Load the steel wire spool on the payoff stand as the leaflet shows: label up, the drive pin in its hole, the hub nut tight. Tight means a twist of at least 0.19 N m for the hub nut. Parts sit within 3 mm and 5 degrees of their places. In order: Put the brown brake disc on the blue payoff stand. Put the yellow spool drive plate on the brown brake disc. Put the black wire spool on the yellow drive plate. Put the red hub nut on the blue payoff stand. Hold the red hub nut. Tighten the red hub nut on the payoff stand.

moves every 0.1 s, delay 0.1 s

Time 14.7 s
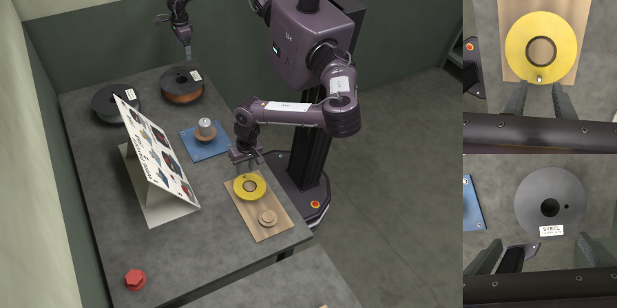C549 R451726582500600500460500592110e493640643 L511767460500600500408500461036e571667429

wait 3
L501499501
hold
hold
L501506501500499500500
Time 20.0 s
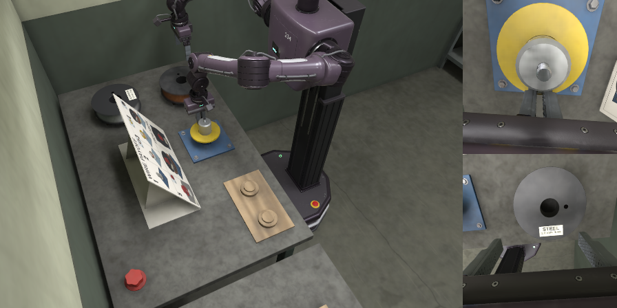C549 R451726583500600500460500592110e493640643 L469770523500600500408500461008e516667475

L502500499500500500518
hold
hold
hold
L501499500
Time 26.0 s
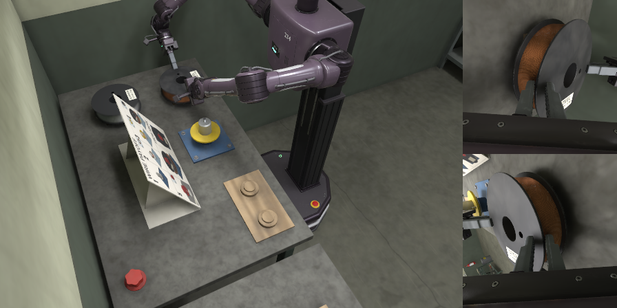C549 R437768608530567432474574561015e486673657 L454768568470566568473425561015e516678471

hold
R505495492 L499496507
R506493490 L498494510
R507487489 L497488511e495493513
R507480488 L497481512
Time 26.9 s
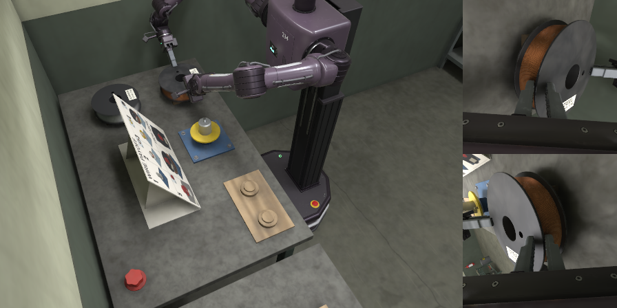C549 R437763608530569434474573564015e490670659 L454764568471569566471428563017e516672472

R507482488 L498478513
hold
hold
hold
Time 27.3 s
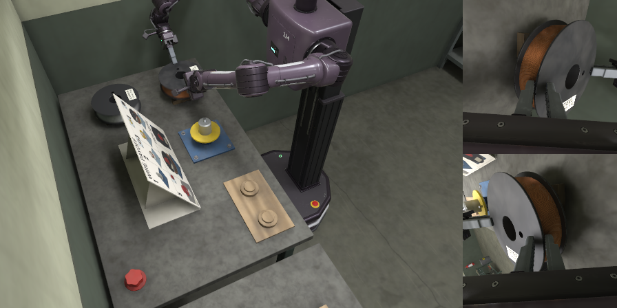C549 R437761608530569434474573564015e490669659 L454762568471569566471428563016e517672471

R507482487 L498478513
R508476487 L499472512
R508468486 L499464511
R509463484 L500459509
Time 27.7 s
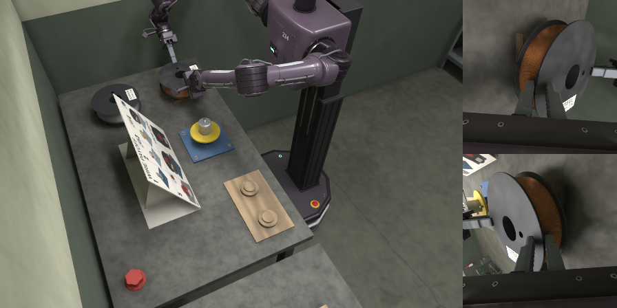C549 R437758607530569434474573564015e491668660 L454759568471569566471428563016e518669470

R510460477496499501500 L502455502
R514460469 L505455495e510479493
R518464460 L509459485503501504500
R521469453 L512464478
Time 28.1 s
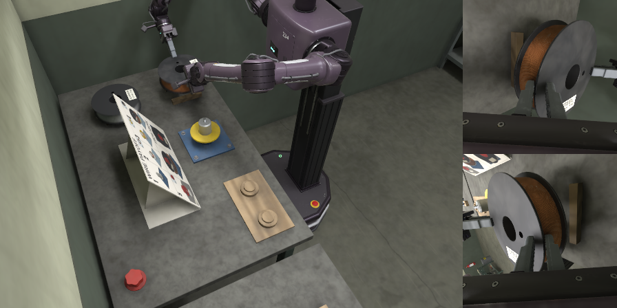C549 R439747601529569434474573564015e495667662 L456748562471569566471428563017e524661463

R523472449 L513467474
R523472449496498501500 L513468474
R524473450 L513469475e524487483
R524475451 L513471476502501504500e524488485
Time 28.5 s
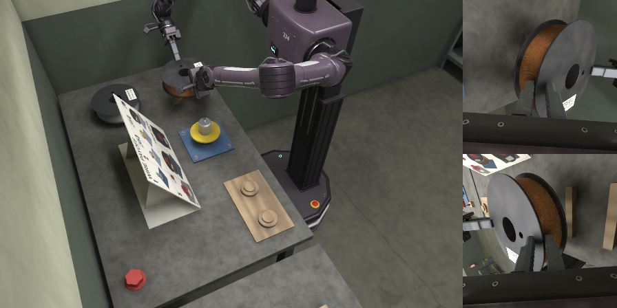C549 R445740583529569433474573563015e496670664 L463741544470569566471428563016e537655450

R525477451 L513473475e526492483
R525478449 L513475474e527501480
R526481448 L513478472e528510478
R526483448496497501500 L513480472e529515478
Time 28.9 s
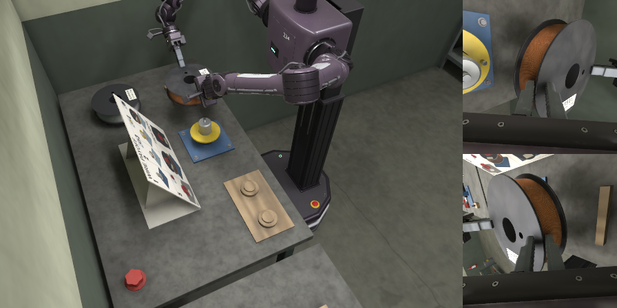C549 R452736566529569433474573564015e493667661 L470737526470570565471428563016e552656439

R526485448 L513482472e529515482
R526486449 L513484473e529516484
R525486450 L512484474e527514487
R525486452 L511484476e525512490
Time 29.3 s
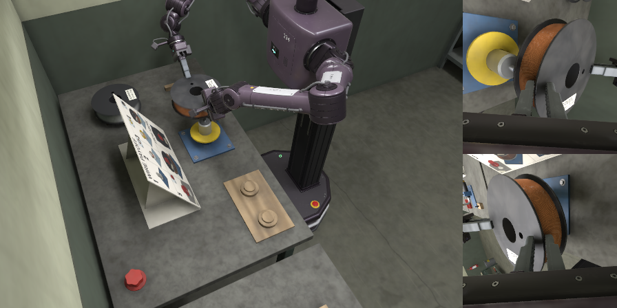C549 R460736545529569433474573563015e486663653 L478736506471570565470429563016e568662431

R523486457 L509485481502501505500e520512493
R520487464 L507485488e514509496
R516486472 L503485496
R513486479 L500484503
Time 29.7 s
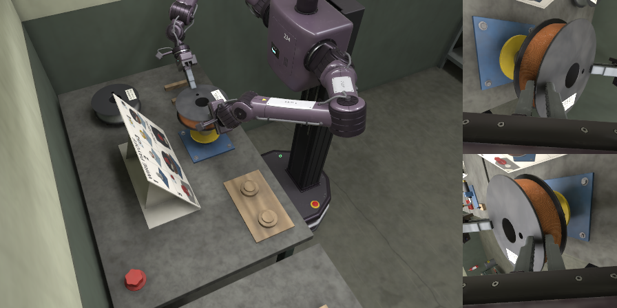C549 R464736533529569433474573563015e481661646 L483736494470570565471429564016e577666428

R511486485 L497484509
hold
hold
hold
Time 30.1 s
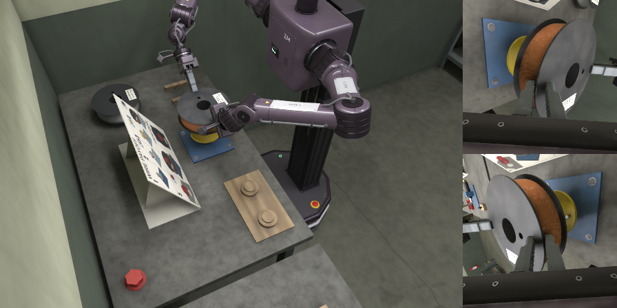C549 R465736532529569433474573563015e481660645 L483736493470570565471429564016e578666428

R510490490495498501500 L495489513503502505500
R511495490495499501500 L494493513502503505500
R511499491495500501500 L494498513502503504500
R510500491 L494499513502503504500
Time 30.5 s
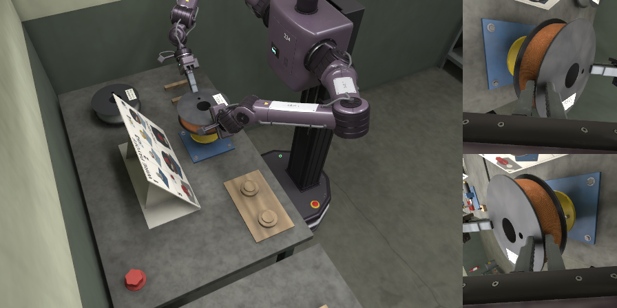C549 R465739532527568432475573563015e480662646 L483739493471570565472429564016e576667428

R510502490496499501500 L495500513e487510500
R509501490 L495500513
R509502489 L496501513
R509503489 L496503513
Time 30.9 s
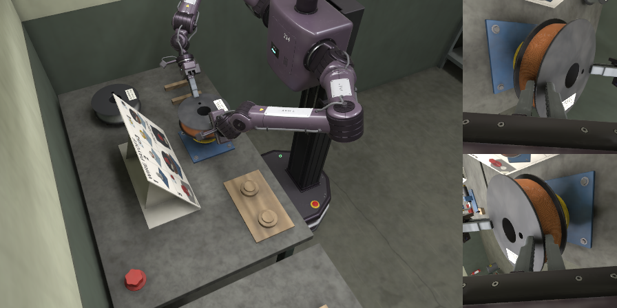C549 R465745533526568431476573563015e479664645 L482745493472570566473429565016e574671428

R509505489 L496504513
R508505489e491497484 L495504513
R508503489e491497483 L495502513502501504500
R508501489 L496500513
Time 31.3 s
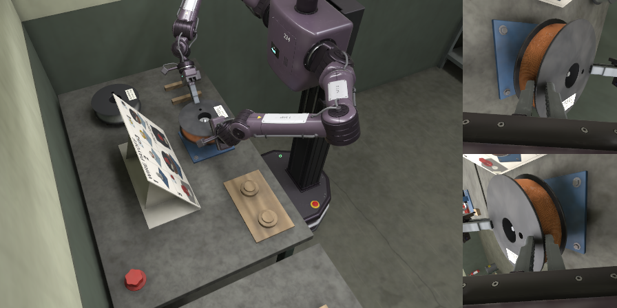C549 R465755533526568431476574563015e476665641 L482755493472570566473429565016e571674428

R508498491 L497497511
R507496494 L498495509
R505495496 L499493506e498507499
R504498498e496498491 L500497504e498509499
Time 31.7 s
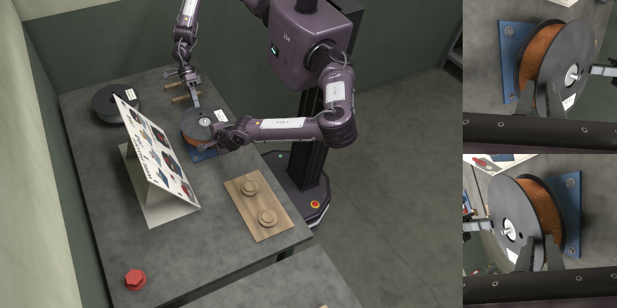C549 R466758533527566430475575561015e475667640 L482758493471569567474427564015e571676427

R504498499
hold
hold
R503499499501498502531 L500498503498501501530
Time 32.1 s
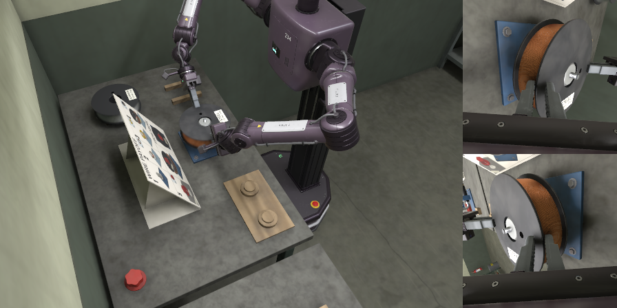C549 R466758533527565429475576560014e475666640 L482758493470567568476426563015e572678427

hold
hold
R502499499501499501500 L501498503
L501498501499500500500
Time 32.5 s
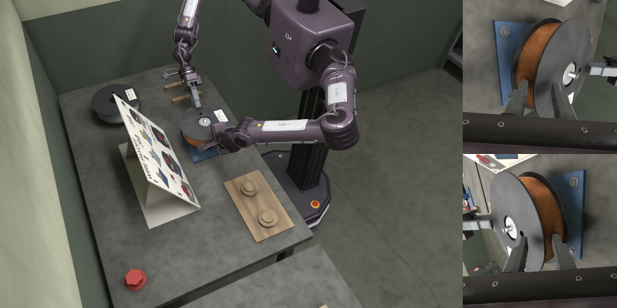C549 R466758532527565430474576560045e475666639 L482757494470568567477426564045e571677427

hold
R500493503500500501530 L502494497500500500530
R498484507 L505486492
R496475514502500501500 L508477486499499500500
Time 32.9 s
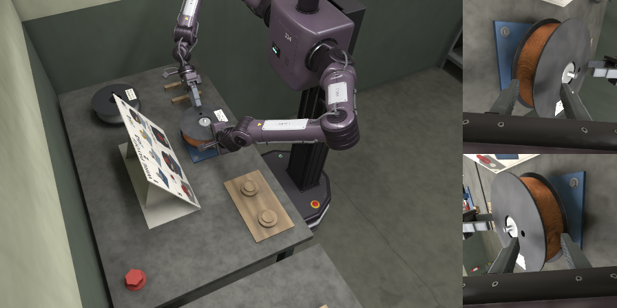C549 R465755533527566430473575560074e476665641 L483755492470568567476426563074e573677427

R493468521505500502500 L511471482497497499500
R492470525509500503500 L511475482495494497500
R492479526514500505500 L509486486493490496500
R492487525517500507500 L507495489491487494500
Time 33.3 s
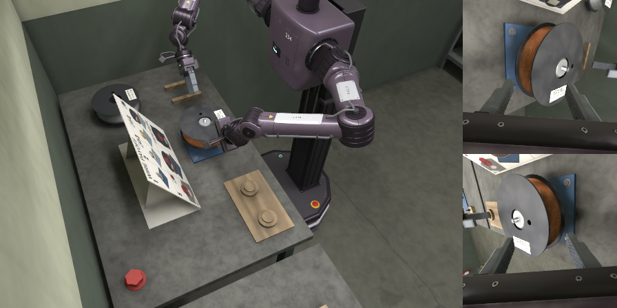C549 R462743544523576439470565569075e483657647 L487746484466573559468432566075e583674426

R492491525518501507500 L506500491490486493500
R492491526519501507500 L507501492490486492500
R492491527519500507500 L508501493490486492500
R493490527518500507500 L508500493491486492500e490487503
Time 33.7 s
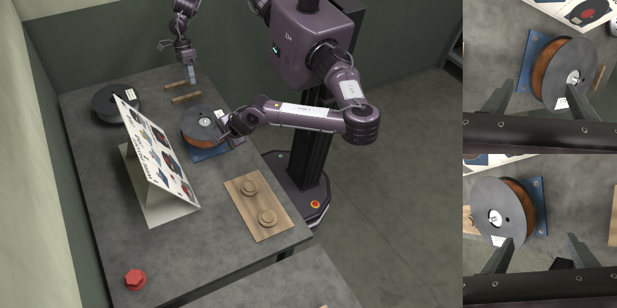C549 R458739556513593465465537586075e487645642 L490746480465586537444449565075e583672427

R493489527518500507500e503483485 L509500493491486491500
R492489527518500507500e498491487 L509500493492485490500
R492490527518500507500e496494486 L508500493492485490500
R493491523516500506500e496495486 L509500493493486490500
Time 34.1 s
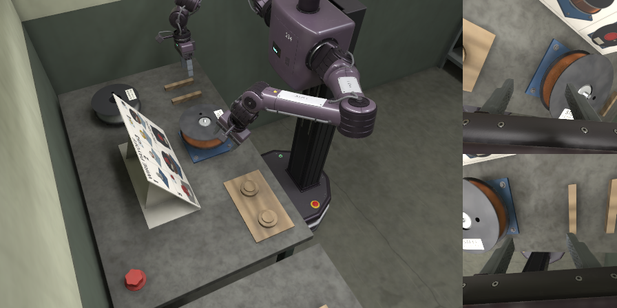C549 R455735568504599490463510592075e488640638 L493747476472594519424466555075e578665428

R495493517512500505500e497496487 L510500494494486489500
R498495511508500503500e497497491 L510500494494486489500
Re498498494 L510499494494486489500
L510499494495486488500
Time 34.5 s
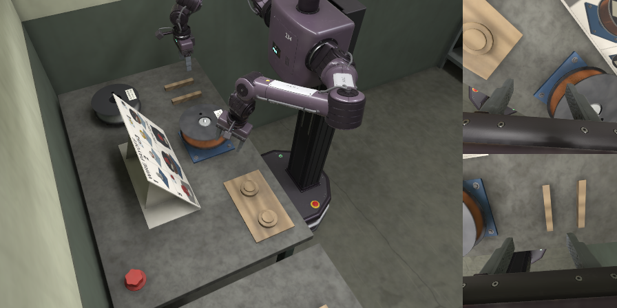C549 R454733571500600500462500593075e488639635 L497747473483598507411482541075e570660431

L511499495496486488500
L510500496497488490500
L508500497498491492500
L505499498499495495500
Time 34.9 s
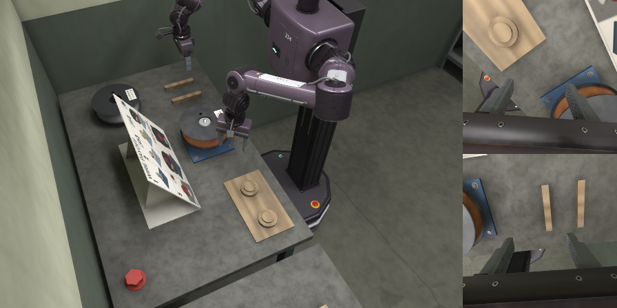C549 R453733571500600500462500593075e488639635 L500747471498600500403498525075e563658434

L503499499500498498500
hold
L501499500
hold
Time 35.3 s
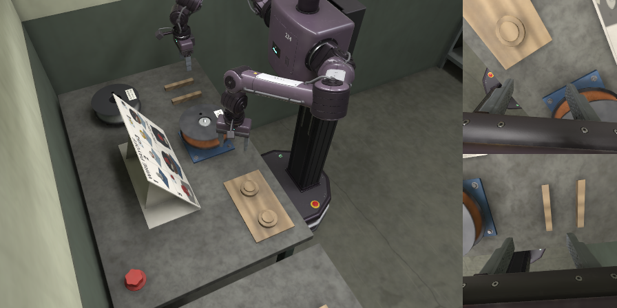C549 R454733571500600500462500593075e488639635 L501747471500600500403500523075e562657434

hold
hold
L501499501
R501499501
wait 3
B501502497
B504507487
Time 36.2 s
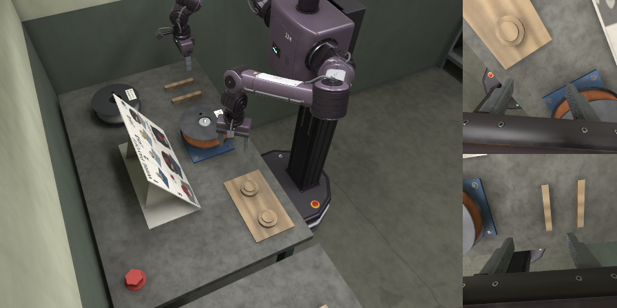C549 R454733572500600500463500593075e488639635 L500747471500600500403500524075e562657434

R501500500 B508514473
B512522460
L500501498 B516529449
B519533439
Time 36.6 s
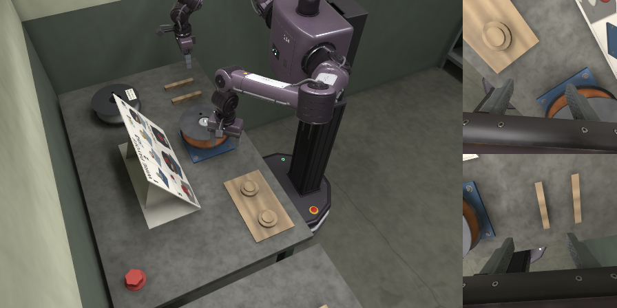C549 R455733577500600500476500597075e496639634 L487747471500600500407500537075e546657427

B522536432
B523538429
B523539428
B523538429
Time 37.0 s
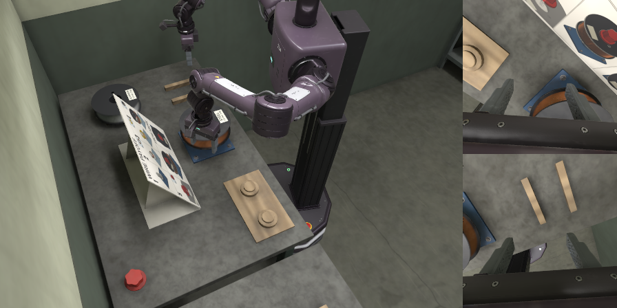C549 R458733583500600500498500600075e511639631 L467747473500600500417500556075e515657418

B521535434
B519531442
B515526452
B511520463
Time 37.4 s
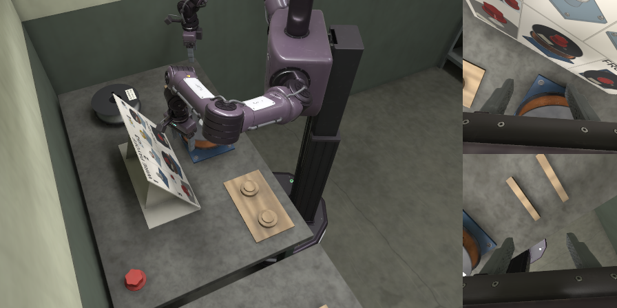C549 R461733587500600500513500599075e523639626 L453747477500600500427500568075e488657415

B507513475
B503506489
hold
hold
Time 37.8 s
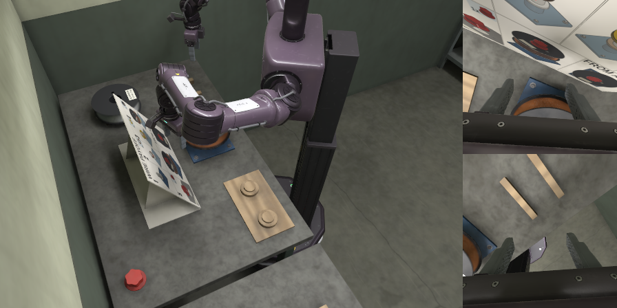C549 R463733589500600500518500598075e526639624 L449747479500600500430500571075e482657415

hold
hold
hold
hold
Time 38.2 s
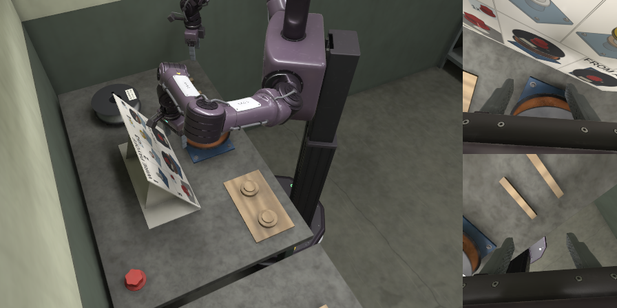C549 R463733589500600500517500598075e525639624 L449747479500600500430500571075e482657415

hold
hold
L499491493e505493499
L496481485500499501500e512486495
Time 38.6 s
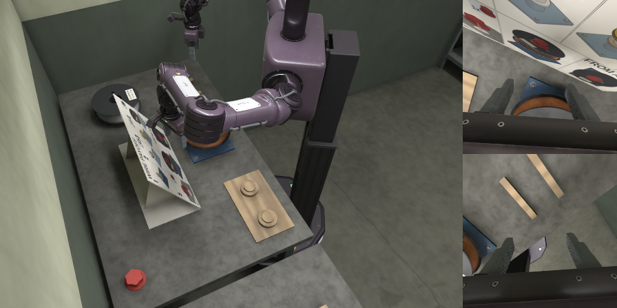C549 R463733589500600500517500598075e525639624 L449745478500600500430500571075e483656415

L492470476499499502500e519480493
L489462469498499503500e523479492
L485458466498498504500e524479493
L483459465497498505500e522480495
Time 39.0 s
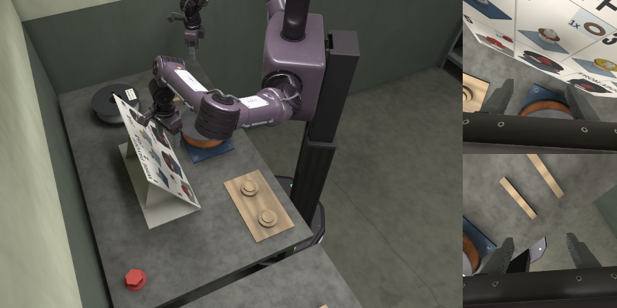C549 R463733589500600500517500598075e525639624 L442728463495600498428497570075e493648410

L481462463497499506500e519486495
L479465461497499507500e516492495
L478469458496498508500e514495495
L478474455496498507500e512495496
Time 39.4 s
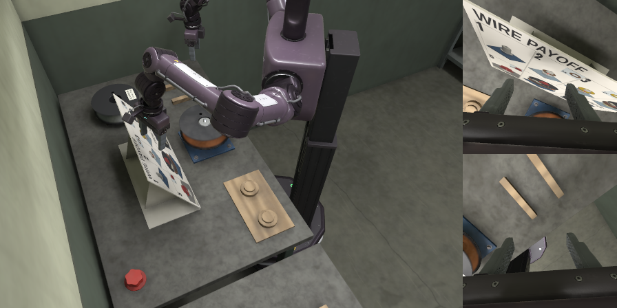C549 R463733589500600500518500598075e525639624 L434715448485599494427493568075e502643406

L479482452497498506500e510499495
L479491449497499506500e508504493
L482502448498499504500e504512490
L485511448498498503500
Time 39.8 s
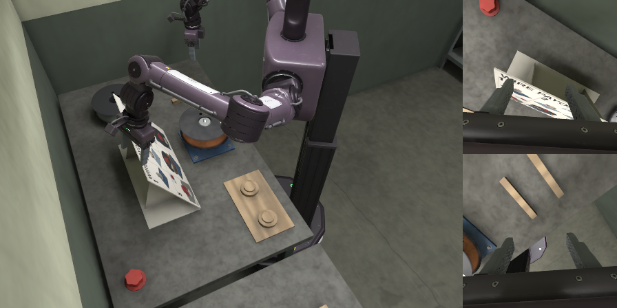C549 R463733589500600500517500598075e525639624 L423711424478597491426490567075e506646402

L489521450499498501500
L493527453500499499500
L496532456501498498500
L499536459502498496500
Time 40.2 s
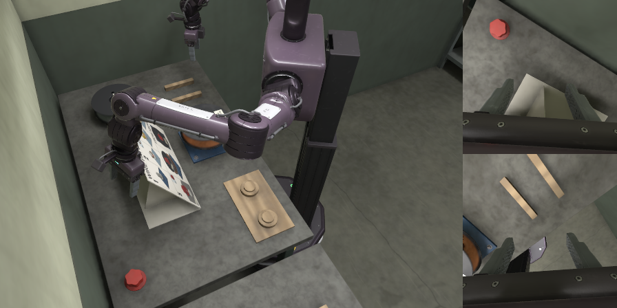C549 R463733588500600500517500598075e525639624 L419724403481598492424491565075e506654397

L501539461502498495500
L502539463503499494500e484519500
L504541465503499494500e482522501
L505542467503498494500e480524503
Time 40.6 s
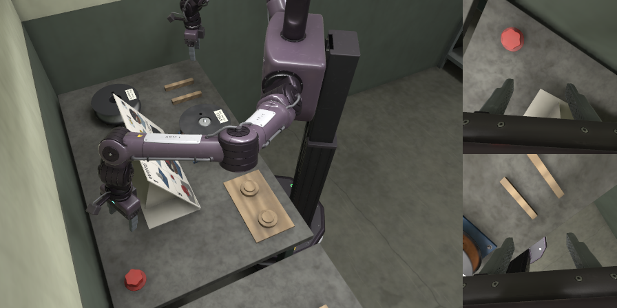C549 R463733588500600500517500598075e525639624 L420742386491599496423495563075e500663397

L506543469503498494500e479524506
L507543470502499495500e475521510
L507543471502499496500e477523511
L507541472501498497500e476527513
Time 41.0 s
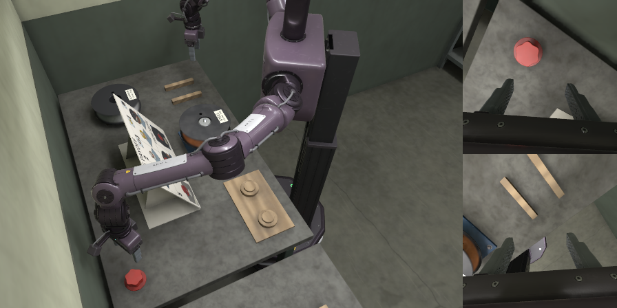C549 R463733588500600500517500598075e525639624 L421760374498600500421499561075e491673400

L506534478
L504523486500500500500
L503510493500500500500
hold
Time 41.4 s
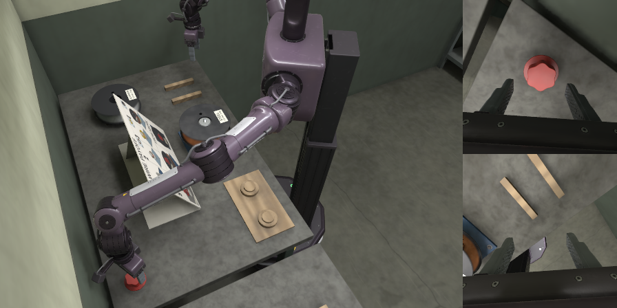C549 R463733588500600500517500598075e526639624 L423771367500600501420500561075e486681404

hold
hold
hold
hold
L502499502
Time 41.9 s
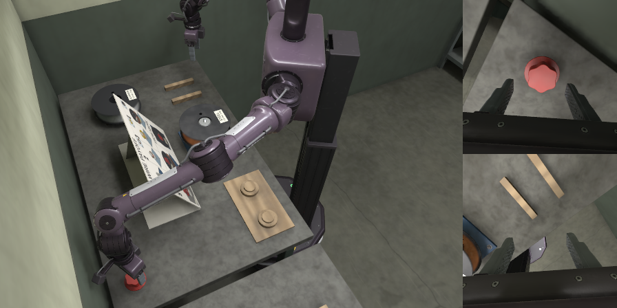C549 R463733588500600500517500598075e525639624 L423771367500600500420500561075e486681404

L503499502
L503498502
hold
hold
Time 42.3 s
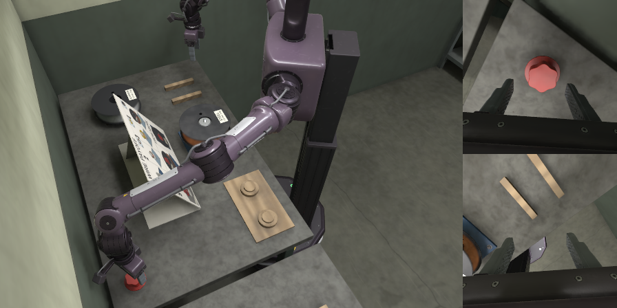C549 R463733588500600500517500598075e525639624 L423771367500600500420500560075e486681403

hold
L501507502500499500500
L500515503
L500521504e491519508
L500524503500500500460
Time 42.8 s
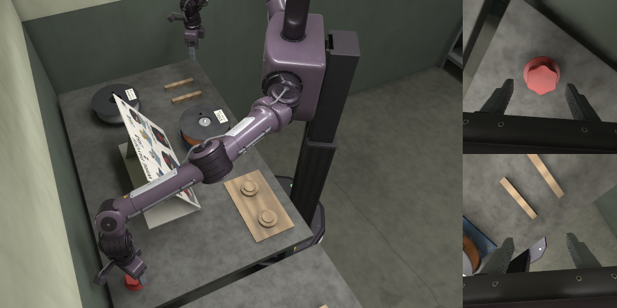C549 R463733588500600500517500598075e525639624 L422777368500600500420500560075e484685405

L501521502500500500460
L501513502500500501460
L502505502500500501460
L503500501499500500460
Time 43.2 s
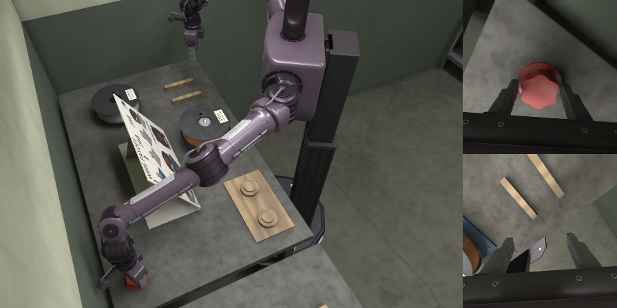C549 R463733588500600500517500598075e525639624 L422784368500600501420500560051e483690406

L502499501499500500490
L502499501500500500490
L502499501500500500490
hold
